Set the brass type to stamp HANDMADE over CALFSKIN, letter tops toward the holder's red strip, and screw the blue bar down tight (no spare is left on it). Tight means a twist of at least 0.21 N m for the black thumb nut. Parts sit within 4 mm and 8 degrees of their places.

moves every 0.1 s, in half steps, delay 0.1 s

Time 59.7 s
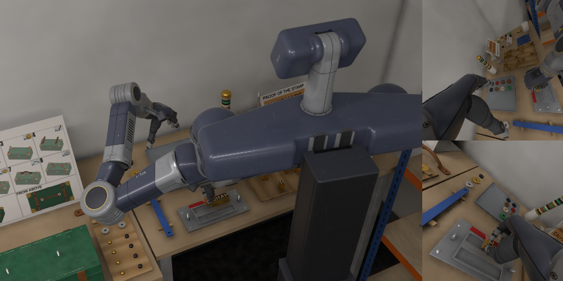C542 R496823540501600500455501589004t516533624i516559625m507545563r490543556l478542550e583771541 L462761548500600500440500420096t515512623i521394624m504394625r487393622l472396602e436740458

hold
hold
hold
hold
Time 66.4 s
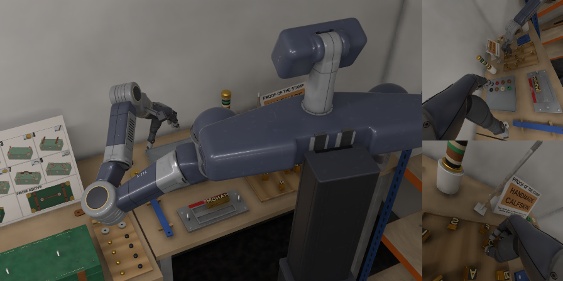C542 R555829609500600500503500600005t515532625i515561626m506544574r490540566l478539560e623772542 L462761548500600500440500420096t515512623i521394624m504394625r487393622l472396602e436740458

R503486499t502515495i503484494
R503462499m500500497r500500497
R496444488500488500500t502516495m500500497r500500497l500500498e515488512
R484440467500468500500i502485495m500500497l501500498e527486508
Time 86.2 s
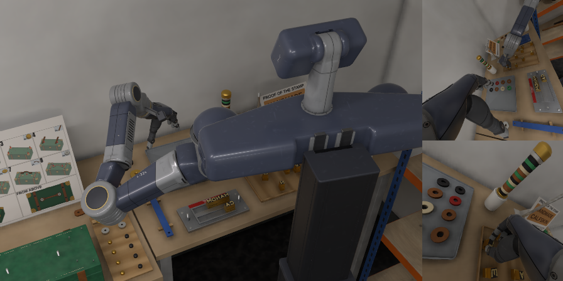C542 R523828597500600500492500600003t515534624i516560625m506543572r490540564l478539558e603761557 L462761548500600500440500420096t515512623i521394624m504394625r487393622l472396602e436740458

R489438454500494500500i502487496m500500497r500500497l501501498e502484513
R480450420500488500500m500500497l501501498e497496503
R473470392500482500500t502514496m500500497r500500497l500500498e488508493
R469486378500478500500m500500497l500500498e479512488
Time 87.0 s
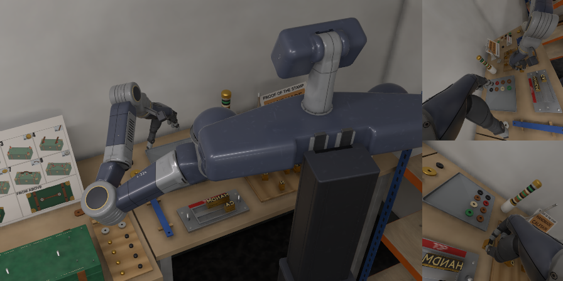C542 R513814561500600500470500595002t515535624i516560625m507544566r490540559l479540553e598762556 L462761547500600500440500420096t515512623i521394624m504394625r487393622l472396602e436740458

R472502388500482500500i502486495m500501498r500501499l500501499e451510478
R479518412497486501500e459512477
R491540448e482516479
R502548477500496500500r499501499e499514485
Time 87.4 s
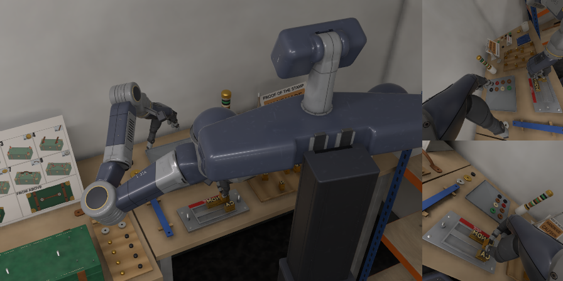C542 R507815537500600500457500590003t515534624i516560625m507544563r490541557l478542551e588765551 L462761547500600500440500420096t515512623i521394624m504394625r487393622l472396602e436740458

R506544494e506510489
R506530500e506508494
hold
hold
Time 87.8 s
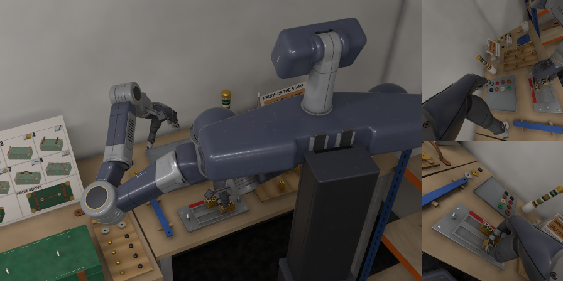C542 R508824535501600500455500589003t515534624i516560625m507545563r490542556l478542551e589767549 L462761548500600500440500420096t515512623i521394624m504394625r487393622l472396602e436740458

hold
hold
hold
R504500499503502503500
R506502500505504504500
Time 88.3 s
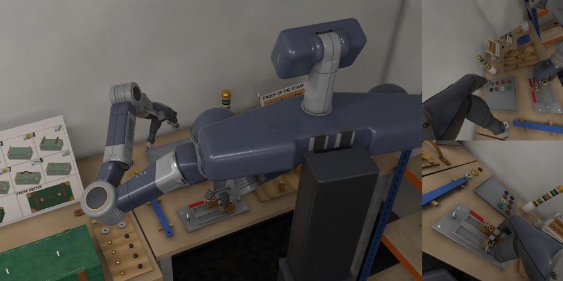C542 R508825535500600500455500589003t515534624i516560625m507545563r490542556l478542551e589767549 L462761547500600500440500420096t515512623i521394624m504394625r487393622l472396602e436740458

R506504500503504503500
R504506499
R504508499
R504508499
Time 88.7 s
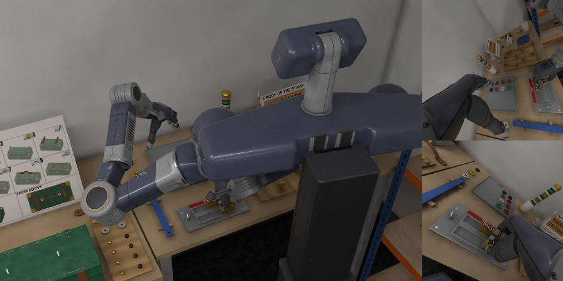C542 R508826535498600502457497590003t515534624i516560625m507545563r490542556l478542551e589768548 L462761547500600500440500420096t515512623i521394624m504394625r487393622l472396602e436740458

hold
hold
R503500499
hold
hold
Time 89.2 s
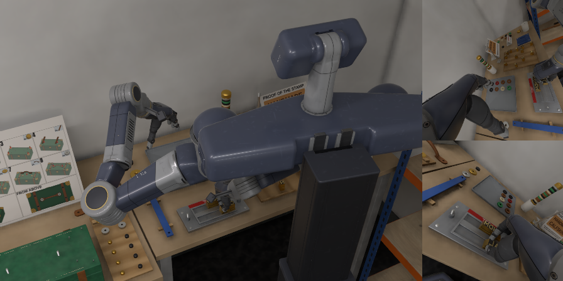C542 R508827535498600502457497590004t515534624i515561626m507545563r490542556l478542551e590769548 L462761547500600500440500420096t515512623i521394624m504394625r487393622l472396602e436740458

hold
Rt501507498i501493498
Rt500501500i500499500
Rt500498500i500502500
Rt500497500i500503500
Rt500496500i500503500
hold
Rm500499503r500499502l500499501
Rm500499507r500499504l501498505
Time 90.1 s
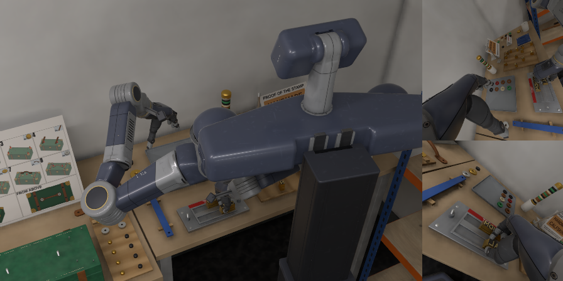C542 R508827535498600502457497590009t514530624i515564626m507545563r490542556l478542551e590769548 L462761548500600500440500420096t515512623i521394624m504394625r487393622l472396602e436740458

Rm500500506l500499503
Rm500500503r500499506l501498504
R502486501498500499500m500500502l501498503
R502464501496500499500m499500502r500500505
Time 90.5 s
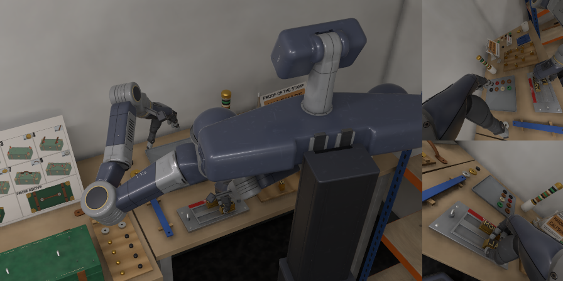C542 R508827535498600502457497590010t514529625i515565626m507544569r490541561l478540555e590769548 L462761547500600500440500420096t515512623i521394624m504394625r487393622l472396602e436740458

R509454516496502499500r500500502l500500502e508484520
R525460547498504499500m500500502r500500502e528482527
R541472576498508499500m500500502l500500501e553484530
R553484594498512499500m500500502l500500501e565486526
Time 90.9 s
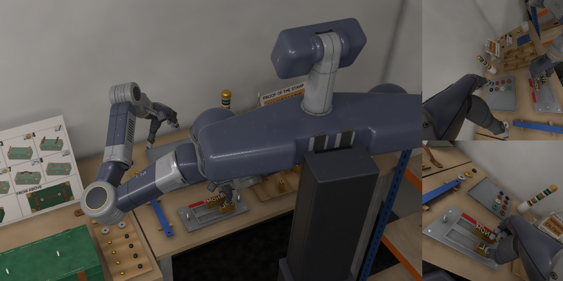C542 R510819540499600500459499591010t514529625i515565626m506544571r490540565l479539558e593766551 L462761547500600500440500420096t515512623i521394624m504394625r487393622l472396602e436740458

R557490601501514498500m500500502e567484520
R556494603501516498500m500500502e562484516
R556494603502518501500e559484513
R556496603502518501500e554484511
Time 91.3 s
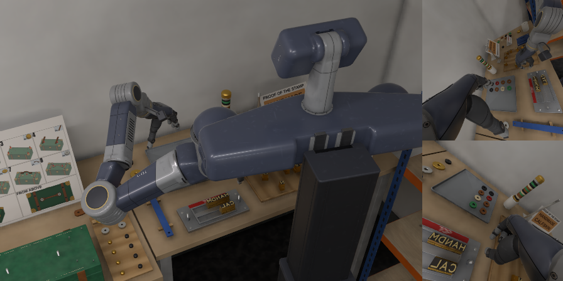C542 R522817562500600499468500595010t514529625i515565626m506543573r490540566l478539559e607763556 L462761548500600500440500420096t515512623i521394624m504394625r487393622l472396602e436740458

R556496603500518500500e546482508
R556498605500520500500e538482507
R556498605500518500500e533482508
R556498603501516498500e527482508
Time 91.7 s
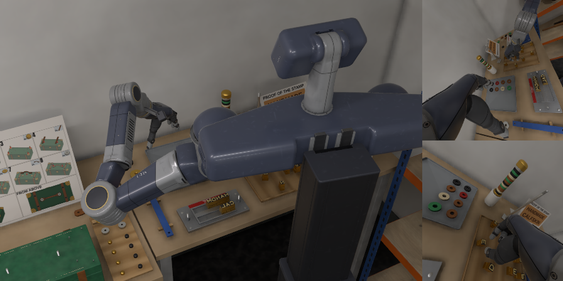C542 R533816585500600500482500598010t514529625i515565626m506543574r490540566l478539559e618759558 L462761547500600500440500420096t515512623i521394624m504394625r487393622l472396602e436740458

R555500596503514499500e521482507
R549502588502512501500e517484506
R542504577502510501500e511488506
R535508562500506500500e504492506
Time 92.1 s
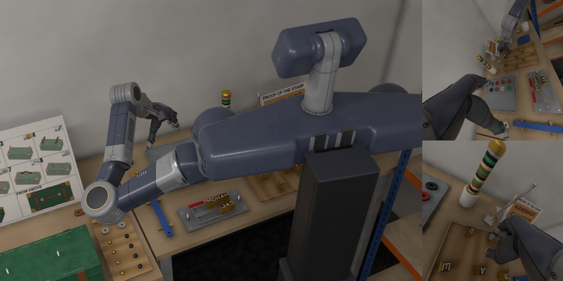C542 R545817607500600500492500600010t514529625i515565626m506543574r490540566l478539559e623755560 L462761548500600500440500420096t515512623i521394624m504394625r487393622l472396602e436740458

R526516541500504500500e501496503
R512522519
R503522503
hold
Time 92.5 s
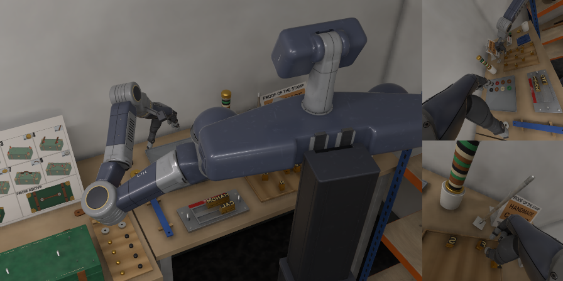C542 R550820617500600499496501600010t514529625i515565626m506543574r490540566l478539559e623754560 L462761548500600500440500420096t515512623i521394624m504394625r487393622l472396602e436740458

hold
hold
R498508499
R496518501502502501500
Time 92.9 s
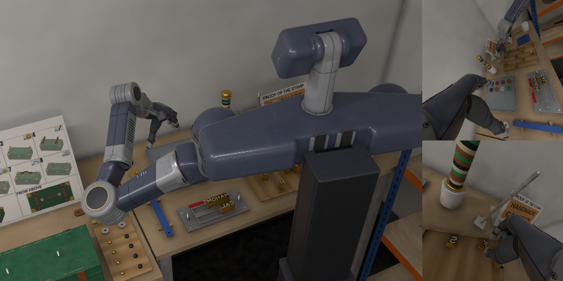C542 R550822617500600500496500600010t514529625i515565626m506543574r490540566l478539559e623755560 L462761547500600500440500420096t515512623i521394624m504394625r487393622l472396602e436740458

R498524499
R501526498
R501522498
R503514499
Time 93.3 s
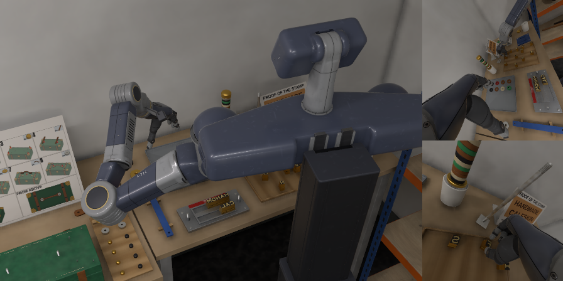C542 R549827617500600500497500600010t514529625i515565626m506543574r490540566l478539559e621757559 L462761548500600500440500420096t515512623i521394624m504394625r487393622l472396602e436740458

R503506499
hold
hold
hold
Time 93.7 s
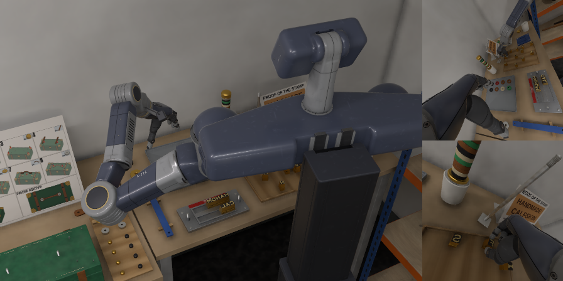C542 R549829617500600501497499600010t514529625i515565626m506543574r490540566l478539559e620758558 L462761548500600500440500420096t515512623i521394624m504394625r487393622l472396602e436740458

Rt500506500i500494500
hold
Ri501493500
Rt501502499i501496499
Rt501507498i501491497m500500499r500500499
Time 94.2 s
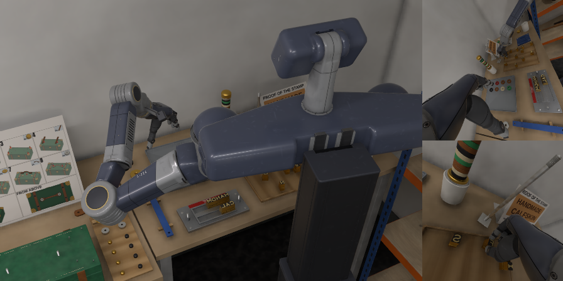C542 R549829617500600501497499600004t514533625i516561627m506543574r490540566l478539559e620758558 L462761547500600500440500420096t515512623i521394624m504394625r487393622l472396602e436740458

Rt502513496i502487495m500500497r500500497l501501498
Rt502516495i502485495l501501497
Rm500500497r500500497
Rt501516495m500500497r500500497l501501498
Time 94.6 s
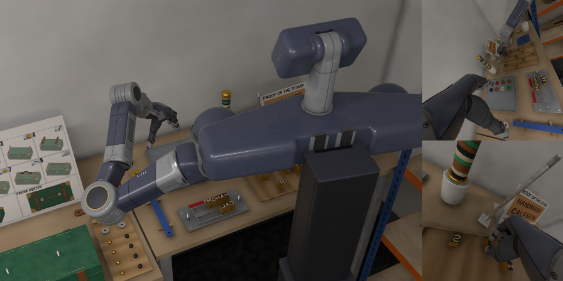C542 R549829617500600501497500600003t515533624i516559626m506544571r490540563l479539557e620758558 L462761548500600500440500420096t515512623i521394624m504394625r487393622l472396602e436740458

Rm500500497r500500497l501501498
R501486498t502516495m500500497r500500497l500500498
R501462498497500501500m500500497r500500497l500500498e509484512
R496446488497498501500e512480513
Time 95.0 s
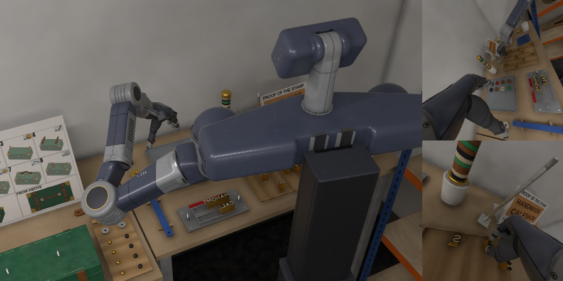C542 R549827617500600500497500600003t514534624i516559626m507544568r490540560l479540554e621758558 L462761548500600500440500420096t515512623i521394624m504394625r487393622l472396602e436740458

R486442467500496500500m500500497r500501497l500501498e510484508
R470452440500494500500e499494502
R455470414500490500500m500500497l500501498e487506500
R446486397500486500500e478514496
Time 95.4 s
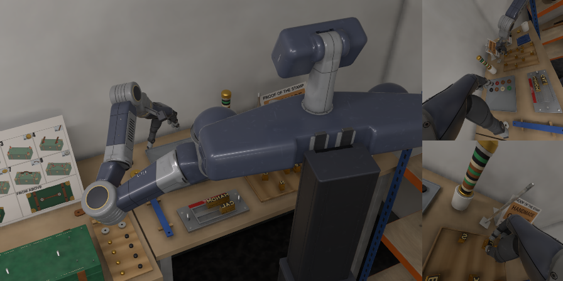C542 R544816608500600500493500600003t515534624i516559626m507544565r490541557l478541552e623755560 L462761548500600500440500420096t515512623i521394624m504394625r487393622l472396602e436740458

R443492392500484500500m500501498r500501499l500501499e472514496
R444492395500484500500e465514498
R444494395500482500500e458514498
R445496393498480499500r500502499e455512496
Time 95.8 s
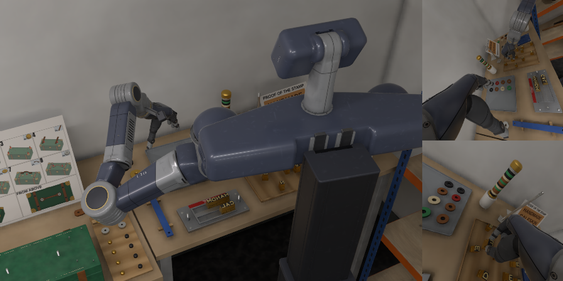C542 R531814585500600500481500598003t515534624i516559626m507545563r490542556l478542551e617758559 L462761547500600500440500420096t515512623i521394624m504394625r487393622l472396602e436740458

R445496393498480499500e448512496
R445496393500482500500e441512494
R444496395499482502500e436512490
R444496395499482502500e431510486
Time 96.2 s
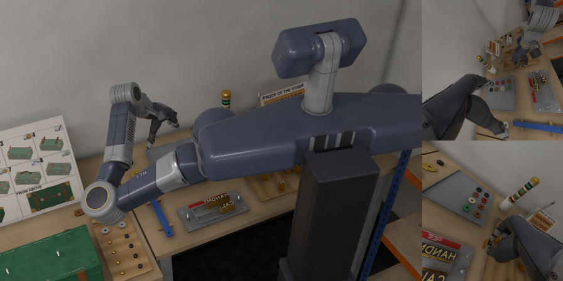C542 R519813562500600500467500595003t515534624i516559626m507545563r490543556l478542551e606761558 L462761547500600500440500420096t515512623i521394624m504394625r487393622l472396602e436740458

R444498395500484500500e424510481
R449500401500488500500e423508477
R454506409500490500500e429506472
R467518433499492502500
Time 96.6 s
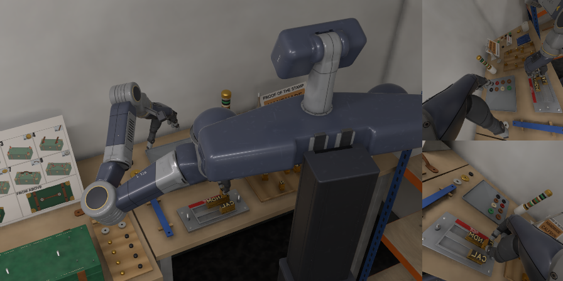C542 R507814540500600500457500590003t515534624i516559626m507545563r490543556l478542551e590763554 L462761547500600500440500420096t515512623i521394624m504394625r487393622l472396602e436740458

R485538465
R500546487
R505540498
R506526500
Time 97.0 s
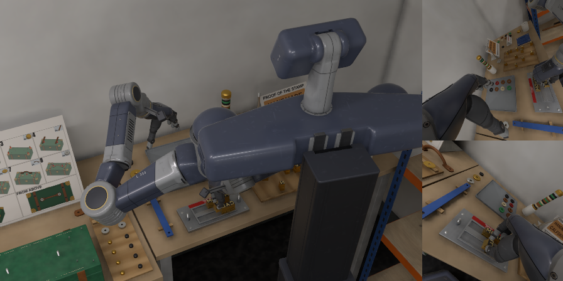C542 R504822533500600500455500589003t515534624i516559626m507545563r490543556l478542551e584765549 L462761547500600500440500420096t515512623i521394624m504394625r487393622l472396602e436740458

R504512501
hold
hold
hold
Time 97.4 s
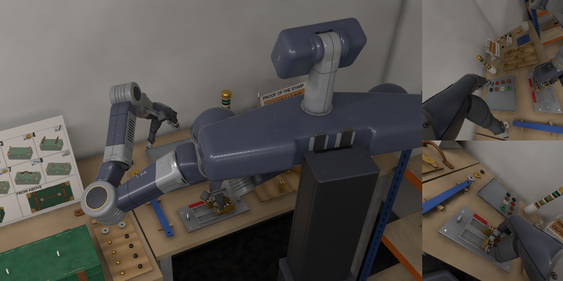C542 R504824533499600500455500589003t515534624i516559626m507545563r490543556l478542551e585767548 L462761547500600500440500420096t515512623i521394624m504394625r487393622l472396602e436740458

hold
R504498499502502501500
R508498503504506501500
R508502501504506501500
R506508500e496498501
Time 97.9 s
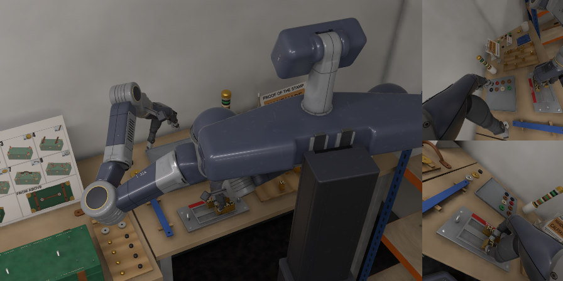C542 R505824533499600501457499590003t515534624i516559626m507545563r490543556l478542551e585767548 L462761548500600500440500420096t515512623i521394624m504394625r487393622l472396602e436740458

R504510501503500499500
R502508501
R503506499
hold
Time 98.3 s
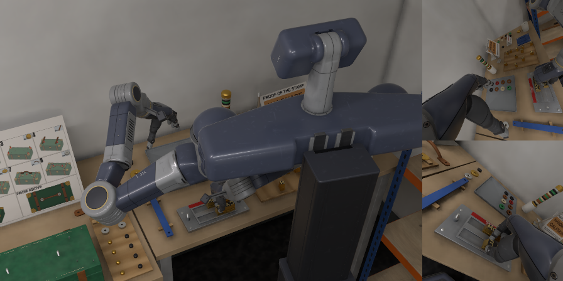C542 R505827534499600502458498591003t515534624i516559626m507545563r490543556l478542551e585767548 L462761548500600500440500420096t515512623i521394624m504394625r487393622l472396602e436740458

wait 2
Rt501509497i501492497
Rt500501500i500499500
Rt500499500i500501500
Rt500497500i500502500
Rt500496500i499503500
Rt500496500i499505500m500500502r500499502l500499501
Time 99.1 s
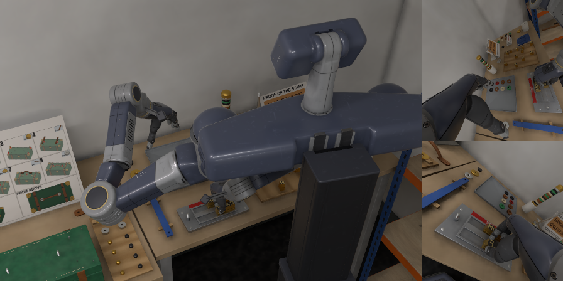C542 R505827534499600502458498591006t514532625i515561626m507545563r490543556l478542551e585767547 L462761547500600500440500420096t515512623i521394624m504394625r487393622l472396602e436740458

Rt501498500m500499505r500498504l501498503
Ri500502499m500497506r500496505l501498506
R503500499i500500499m500499507r500498506l500499504
hold
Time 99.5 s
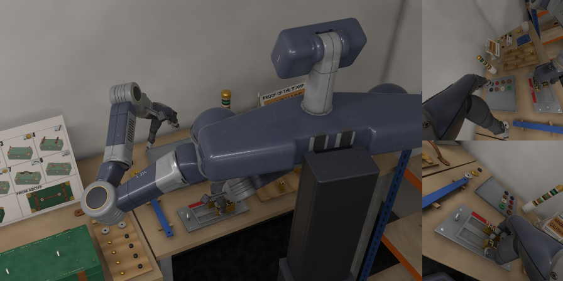C542 R505827534499600502458498591011t515528625i515566626m507544567r490541559l479540554e585767547 L462761547500600500440500420096t515512623i521394624m504394625r487393622l472396602e436740458

Rm499501504l500500502
Ri500499500r500500502
R503488499m500500502r500500502
R503466499496500499500m500500502r500500502l500500502
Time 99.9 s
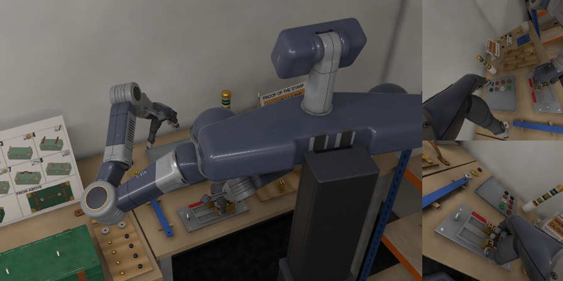C542 R505827534499600502458498591011t515529625i515565625m506543572r490540563l478540557e585767547 L462761547500600500440500420096t515512623i521394624m504394625r487393622l472396602e436740458

R507452515r500500502
R519456547498502499500e528484529
R531470579498504499500l501499501e548482537
R541482600498506499500e562482535
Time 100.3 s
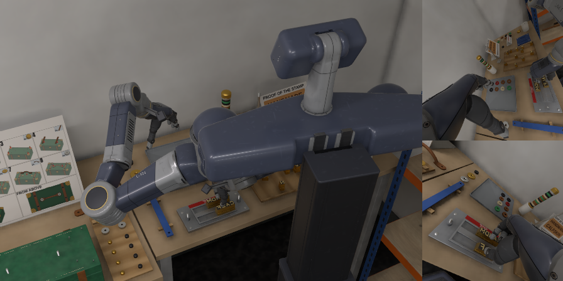C542 R507819538500600501458499591010t515529625i515565625m506543574r490540566l478540559e588765551 L462761547500600500440500420096t515512623i521394624m504394625r487393622l472396602e436740458

R544490609500508500500e566482528
R543494611500508500500e564480523
R543494611500508500500e558480521
R544496609502510501500e551480518
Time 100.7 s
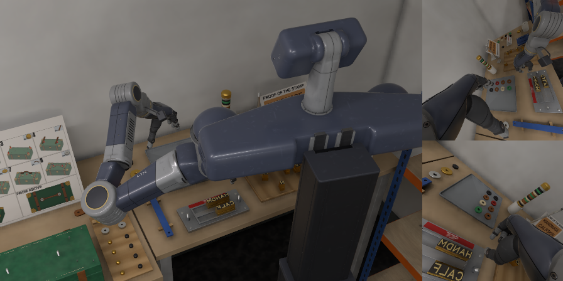C542 R515816562500600500463500593010t515529625i515565625m506543574r490540566l479539560e601761557 L462761548500600500440500420096t515512623i521394624m504394625r487393622l472396602e436740458

R545498612502510501500e546480514
R545498612500508500500e540480512
R542498607499508502500e532480512
R538502596e522482510
